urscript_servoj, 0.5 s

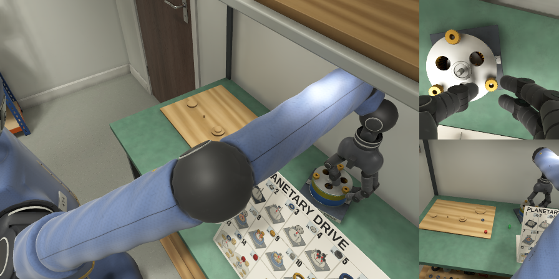R joints 138 30 -148 71 -79 46 -167, 875 -468 116, 1 0 -100, 21 -98 0, 29, tips 0 -27 176, 15 25 178, -15 25 178. Torso joints 341. Base. Camera 293 -747 844, 34 62 -71, 87 -49 -2
servoj([2.4159, 0.5180, -2.5758, 1.2365, -1.3706, 0.8103, -2.9193])
rq_move(207)
set_thumb([0.000, -0.027, 0.176])
set_index([0.015, 0.025, 0.178])
set_middle([-0.015, 0.025, 0.178])
set_torso([0.341])
set_base([0.000, 0.000, 0.0000])

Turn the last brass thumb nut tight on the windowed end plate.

servoj([2.4135, 0.5178, -2.5752, 1.2334, -1.3714, 0.8111, -2.9343])
rq_move(223)
set_thumb([0.000, -0.019, 0.175])
set_index([0.015, 0.016, 0.175])
set_base([0.000, 0.000, -0.0002])
